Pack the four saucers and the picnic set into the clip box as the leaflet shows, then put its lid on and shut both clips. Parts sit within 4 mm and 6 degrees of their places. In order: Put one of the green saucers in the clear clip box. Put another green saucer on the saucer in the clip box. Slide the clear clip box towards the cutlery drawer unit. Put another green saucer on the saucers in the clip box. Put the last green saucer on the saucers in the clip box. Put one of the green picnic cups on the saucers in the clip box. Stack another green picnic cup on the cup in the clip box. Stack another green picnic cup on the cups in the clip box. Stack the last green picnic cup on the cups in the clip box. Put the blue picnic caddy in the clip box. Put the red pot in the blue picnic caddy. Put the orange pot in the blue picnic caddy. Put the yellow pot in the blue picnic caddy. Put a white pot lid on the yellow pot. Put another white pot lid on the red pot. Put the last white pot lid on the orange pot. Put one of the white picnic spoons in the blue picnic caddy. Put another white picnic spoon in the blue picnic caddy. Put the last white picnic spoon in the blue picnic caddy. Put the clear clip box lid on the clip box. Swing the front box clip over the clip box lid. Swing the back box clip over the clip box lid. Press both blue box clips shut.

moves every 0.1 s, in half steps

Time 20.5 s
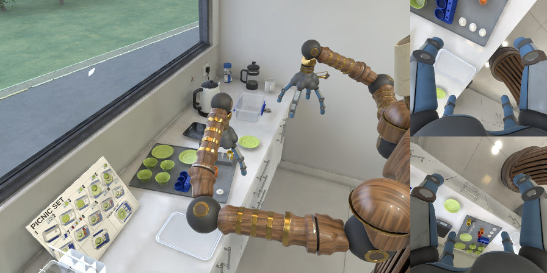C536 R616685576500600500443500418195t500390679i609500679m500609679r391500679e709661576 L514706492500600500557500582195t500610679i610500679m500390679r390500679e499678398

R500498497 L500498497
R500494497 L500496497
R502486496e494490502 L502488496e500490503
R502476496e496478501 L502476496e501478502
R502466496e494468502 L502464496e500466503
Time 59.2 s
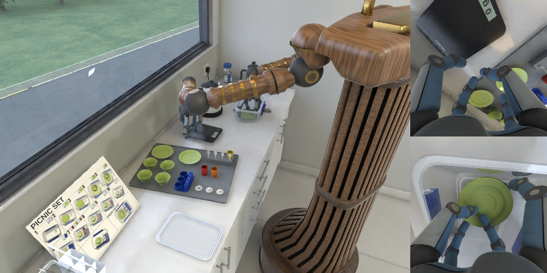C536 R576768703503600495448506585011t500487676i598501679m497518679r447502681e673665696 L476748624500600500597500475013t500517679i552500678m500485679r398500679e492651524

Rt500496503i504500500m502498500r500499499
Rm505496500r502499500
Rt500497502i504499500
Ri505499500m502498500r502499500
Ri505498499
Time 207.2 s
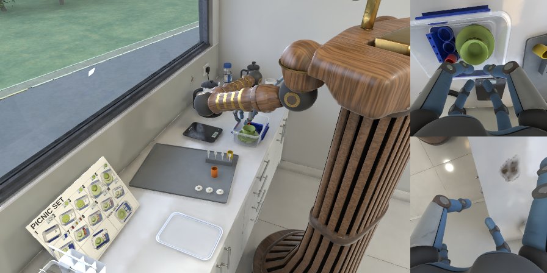C536 R646735717499600498493502600053t500463679i646500658m500536679r354500657e723645649 L554740630487599510525513404038t500529679i529500679m500471679r471500679e500665544

L444510397499508487500
L446510399499508487500
L444510400499510487500e448516380
L443510401499510487500e454506381
L443510399501508486500e461504374
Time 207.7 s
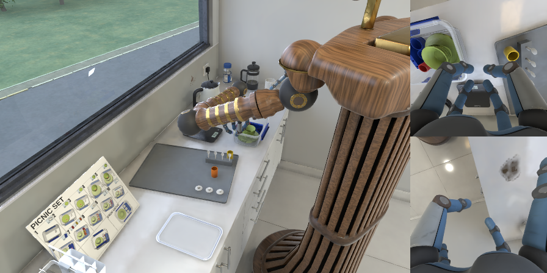C536 R646735717499600498493502600053t500463679i646500658m500536679r354500657e723645649 L539743603499599512518512402039t500529679i529500679m500470679r471500679e483668511

L443510399501508486500e469502370
L441510400501510486500e477498368
L443508401502510487500e484490370
L443506401502508487500
L441506400502508487500
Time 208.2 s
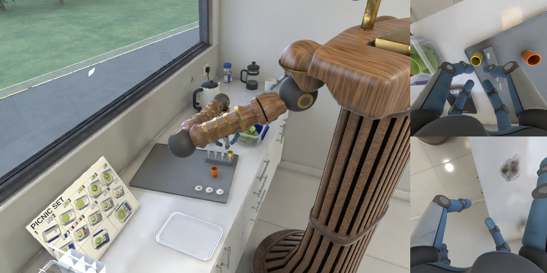C536 R646735717499600498493502600053t500463679i646500658m500536679r354500657e723646649 L524745577512598515511513401039t500529679i529500679m500470679r471500679e478667473

L443508399502510487500
L444508400502510487500
L445506404502508487500e518474396
L450506413504508489500e519472409
L463506431501506492500e517482434
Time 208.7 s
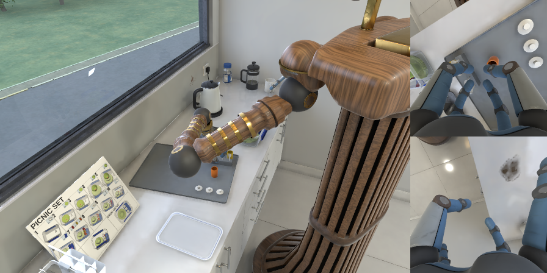C536 R646735717499600498493502600053t500463679i646500658m500536679r354500657e722646649 L510747552524596517504516401039t500529679i529500679m500470679r471500679e483661440

L476504455500504494500e512490463
L487502477
L496502490
L499500496
hold
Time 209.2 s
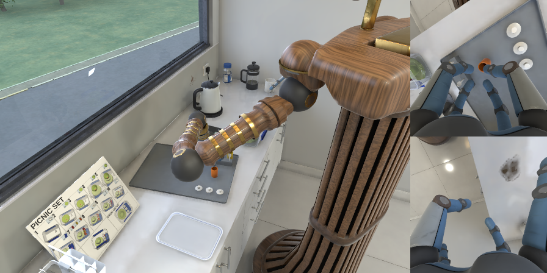C536 R646735717500600498493502600053t500463679i646500658m500536679r354500657e722646649 L508748547526595516503516401039t500529679i529500679m500470679r471500679e485660433

hold
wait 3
L503500500
hold
hold
hold
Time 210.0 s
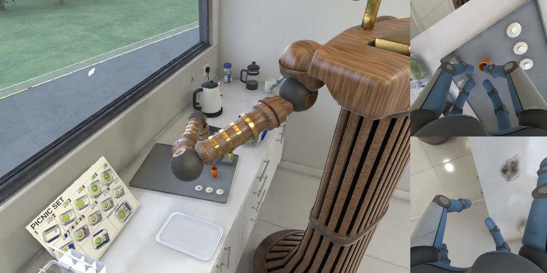C536 R646735717500600498493502600053t500463679i646500658m500536679r354500657e722645649 L508748547526595516503516401039t500529679i529500679m500470679r471500679e485660433

L503510497t500505500i505500500m500496500r495500500
L503524497t500508500i508500500m500493500r492500500
L503534497
L506540498
L506544498
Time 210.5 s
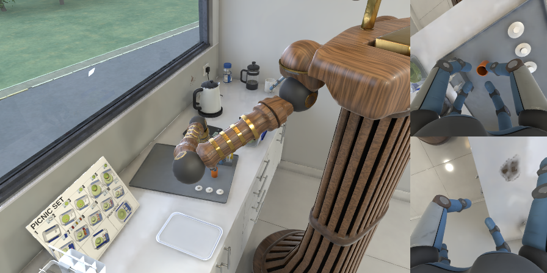C536 R646735717500600498493502600053t500463679i646500658m500536679r354500657e722645649 L509755547526595516503516401053t500537679i536500679m500464679r464500679e486664434

L502544499500500500500
L502538499
L502528499
L500514497
hold
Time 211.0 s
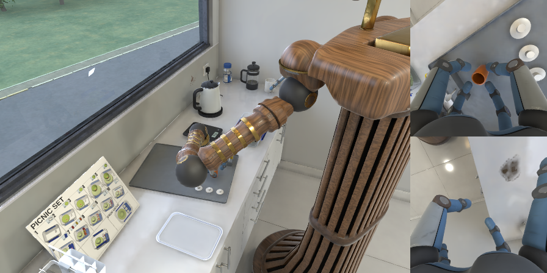C536 R646735717500600498493502600053t500463679i646500658m500536679r354500657e722645649 L509764547527595516503516401054t500537679i537500679m500464679r463500679e488668435

hold
hold
Lt500494500i494500500m500505500r506500500
hold
Lt500494500i494500500m500506500r506500500
Lt500494500i494500500m500506500r506500500
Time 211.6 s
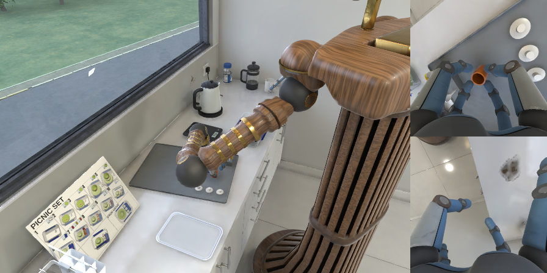C536 R646735717500600498493502600053t500463679i646500658m500536679r354500657e722645649 L509764547526595516503516401043t500531679i532500679m500468679r468500679e488668435

Lt500494500i494500500m500506500r506500500
Lt500494500i494500500m500506500r506500500
Lt500494499i493500499m500506499r506500499
Lt500498499i497500499m500503499r503500499
Lt500495497i492500496m500508496r508500496
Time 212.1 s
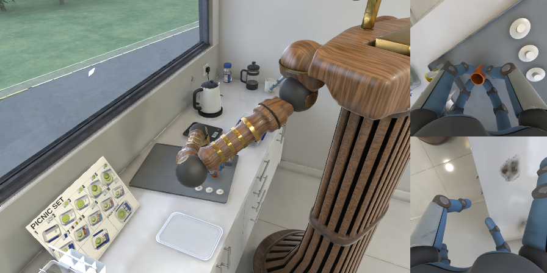C536 R646735717500600498493502600053t500463679i646500658m500536679r354500657e722645649 L509764547526595516503516401032t500525680i526500680m500473680r473500680e488668435

L502500499t500491495i487500493m500513493r514500493
Lt500489495i484500492m500516492r516500492
Lt500490495m500515493r516500492
Li486500493m500514493
hold
hold
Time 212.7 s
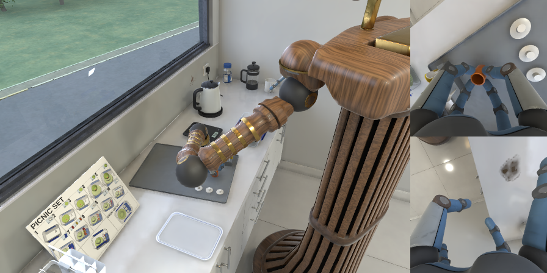C536 R646735717500600498493502600053t500463679i646500658m500536679r354500657e722645649 L509764547526595516503516401030t500524679i525500679m500475678r474500679e488668435

L500480497
L500462497
L502446499
L505436503500502500500e481468506
L517428520500508500500e473466527
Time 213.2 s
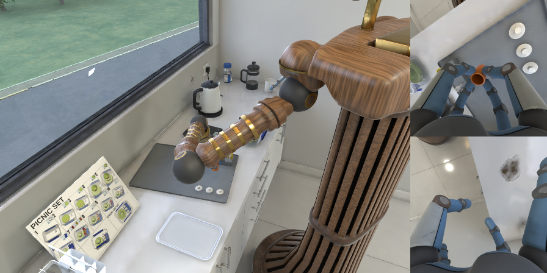C536 R646735717500600498493502600053t500463679i646500658m500536679r354500657e722646649 L510751548526595516502516401030t500524679i525500679m500475678r474500679e486663434

L529426539498514501500e464470550
L540430555500520503500e460474575
L548438564500524503500e459476592
L552440569500524503500
L554442570500524503500
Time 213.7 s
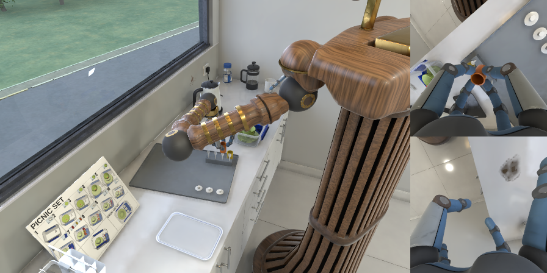C536 R646735717500600498493502600053t500463679i646500658m500536679r354500657e722646649 L522733564526596510482515403030t500524679i524500679m500475678r474500679e476656454

L554446570500526503500
L555452572500526503500
L558466575501528502500e491482626
L560478578501528502500e499484629
L560484583501528502500e509490631
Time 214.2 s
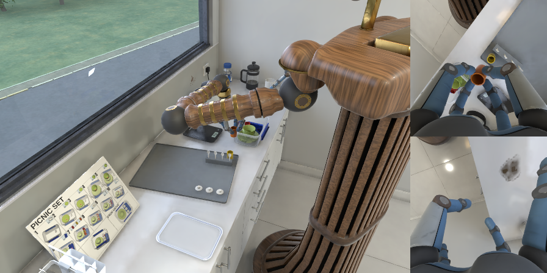C536 R646735717500600498493502600053t500463679i646500658m500536679r354500657e722646649 L537724585525597503457514411030t500524679i524500679m500475678r474500679e472650487

L561488582500530500500e519492630
L561492582500530500500
L560498580501528502500
L560502583501528502500t500490495i487500494r516501492
L559504582500530500500e549496617
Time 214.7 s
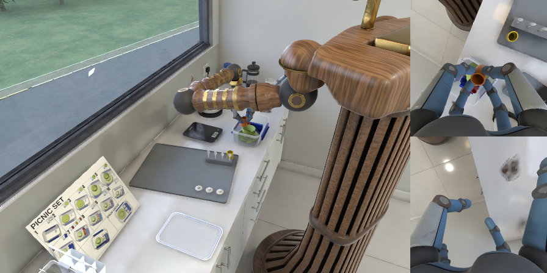C536 R646735717500600498493502600053t500463679i646500658m500536679r354500657e723645649 L554723609524597494434512426030t500524679i524500679m500475678r474500679e480649521

L560508580502530499500e555494611
L560512580502528499500e561500603
L557518577502528499500e569508597
L556526576502528499500e574510590
L556530576502528499500e581508589
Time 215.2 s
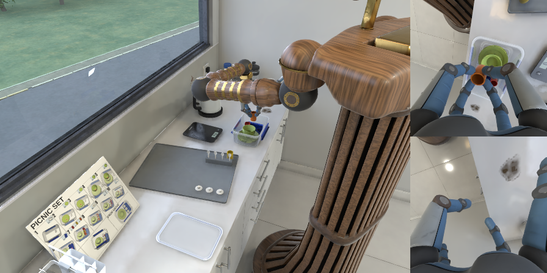C536 R646735717500600498493502600053t500463679i646500658m500536679r354500657e723645649 L570728631523596486416513447030t500524679i524500679m500475678r474500679e497649549

L556530576502526499500e588508585
L552528569503524497500e585510572
L545524557503520497500e578506562
L529518539502514499500
L514508522503508500500
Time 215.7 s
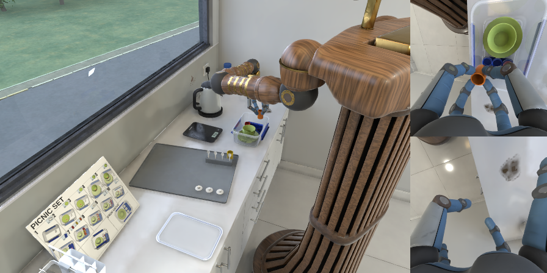C536 R646735717499600498493502600053t500463679i646500658m500536679r354500657e723645649 L582735647522596481408514464030t500524679i524500679m500475678r474500679e518650567

L504504507
L500500500503500500500
hold
Lm500513494r517501491
hold
hold
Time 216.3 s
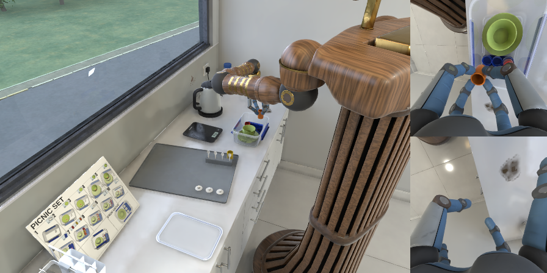C536 R646735717499600498493502600053t500463679i646500658m500536679r354500657e723645649 L582735648522596482408515465030t500524679i524500679m500475678r475500679e519651568

hold
hold
hold
L499498496
L498498494
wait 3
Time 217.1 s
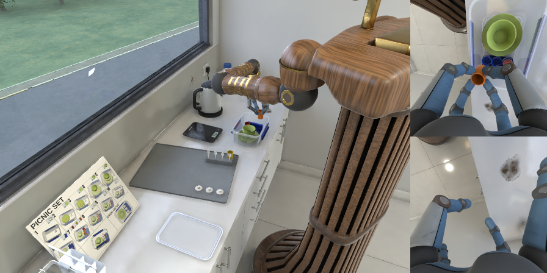C536 R646735717499600498493502600053t500463679i646500658m500536679r354500657e723645649 L582735647522596482408515465030t500524679i524500679m500475678r475500679e519651568

L500514497500500497500
L500532497500498494500
L500552497500498494500
L500564497e524532503
L502568496e528528507
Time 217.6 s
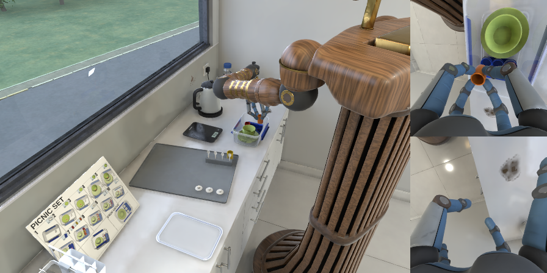C536 R646735717499600498493502600053t500463679i646500658m500536679r354500657e723645649 L582746647526595482408518464030t500524679i524500679m500475678r475500679e521657567

L500558497
L502542496t499489494i488500494
L500522497
L499510496
hold
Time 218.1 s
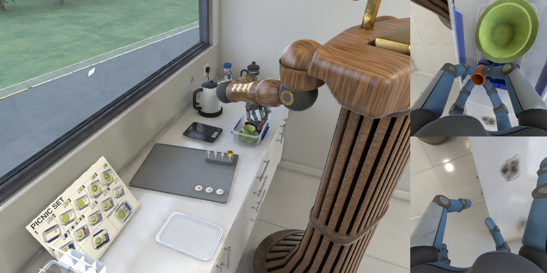C536 R646735717499600498493502600053t500463679i646500658m500536679r354500657e723645649 L582757648525595482408518464030t500524678i525500679m500475678r475500679e525662567

hold
hold
hold
L500500497
L499504496500502500500
L499506496
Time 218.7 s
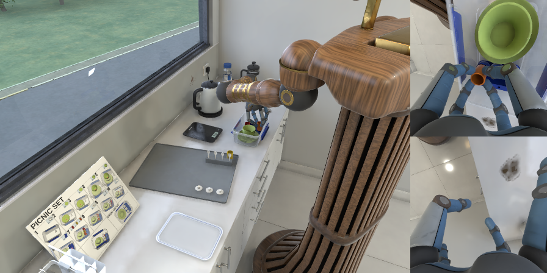C536 R646735717499600498493502600053t500463679i646500658m500536679r354500657e723645649 L582758647525595482408518465030t500524678i525500679m500475678r475500679e525662567

L499506496
L500508497
L500508497
L499508496
L500508494500502500500
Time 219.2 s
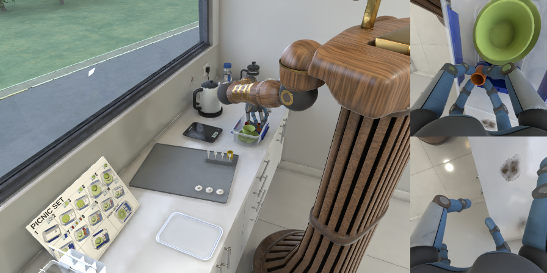C536 R646735717499600498493502600053t500463679i646500658m500536679r354500657e723645649 L582760647525595482408518465030t500524678i525500679m500475678r475500679e526664567

L502508496
L502506496
L502506496
L500506497
hold
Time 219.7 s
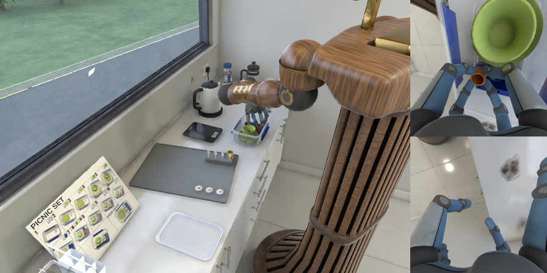C536 R646735717499600498493502600053t500463679i646500658m500536679r354500657e723645649 L582762647526595481408518465030t500524678i524500678m500475678r475500679e527665567

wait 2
Lt500495498i494500498m500506498r509500496
Lt500499500i499500500m500501500r501500500
Lt500501500i501500500m500499500r499500500
Lt500501499i501500499m500498499r499500499
Lt500502499i502500499m500497499r498500499
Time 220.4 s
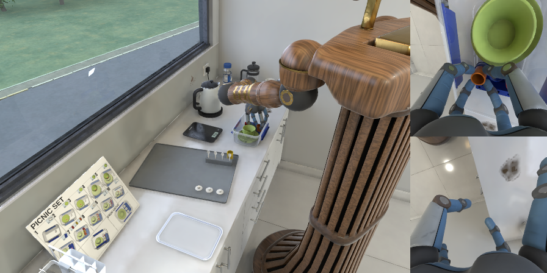C536 R646735717499600498493502600053t500463679i646500658m500536679r354500657e723645649 L582762647525595481408518465033t500526679i526500679m499474679r473501679e527665567

Li502500500
Lt500502500i502500500m501497501r498500500
Lt500501500m501496501r499500500
L499488498
L494472500m501495501
